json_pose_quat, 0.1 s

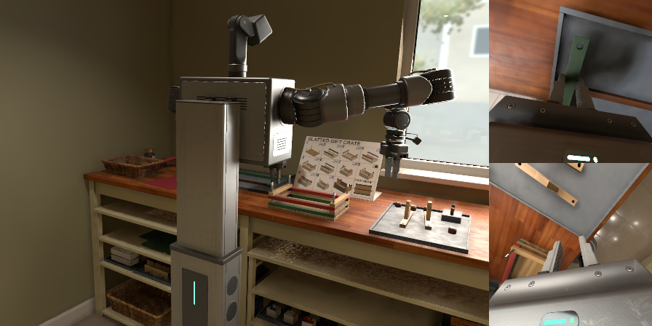R 434 -455 209, 0 0 -100, -70 -71 0, 33. L 674 149 46, 0 -7 -100, 1 100 -7, 21. Base. Camera -1060 -709 515, 84 51 -19, 52 -85 3
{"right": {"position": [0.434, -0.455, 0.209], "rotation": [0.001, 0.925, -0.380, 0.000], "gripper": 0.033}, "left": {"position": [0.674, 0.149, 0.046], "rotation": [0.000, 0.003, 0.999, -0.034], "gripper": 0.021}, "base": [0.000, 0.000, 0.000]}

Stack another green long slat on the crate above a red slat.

{"right": {"position": [0.435, -0.455, 0.209]}, "left": {"position": [0.674, 0.149, 0.047], "rotation": [0.001, 0.003, 0.999, -0.033], "gripper": 0.000}}
